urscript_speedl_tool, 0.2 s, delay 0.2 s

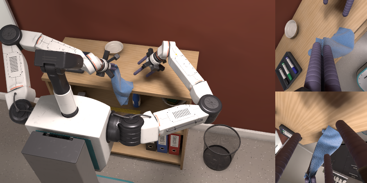R -55 1263 1256, -62 77 17, 74 64 -20, 85. L -201 1174 1202, 31 72 62, 61 35 -72, 8. Camera 1731, -4 75 66, 100 6 0

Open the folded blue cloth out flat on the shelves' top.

speedl(in_tool([-0.015, -0.014, 0.041, -0.04, 0.27, 0.33]), a=5) # right
rq_move(122) # right
speedl(in_tool([0.000, 0.000, 0.000, 0.00, 0.00, 0.00]), a=5) # left
rq_move(246) # left
